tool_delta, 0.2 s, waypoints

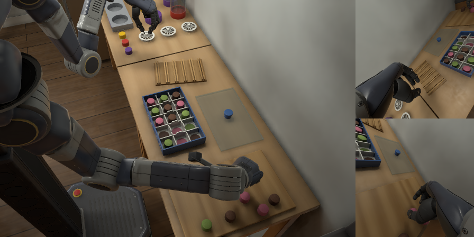R 170 774 370, 5 100 0, 63 -3 78, 18, tips 15 23 124, 15 70 125, 6 43 74, -10 40 66, -21 39 60. L -114 640 908, 0 100 0, -100 0 5, 13, tips 15 -33 124, 24 -61 126, 6 -61 126, -10 -40 66, -22 -39 59. Base. Camera 852, 0 79 61, 100 0 0

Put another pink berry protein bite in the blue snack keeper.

R464498522499506472500t500500500i500500500m501500499r500500500l500500500 L500500500500499501501t500500500i500501500m500501499r500500500l500500500 B500500500
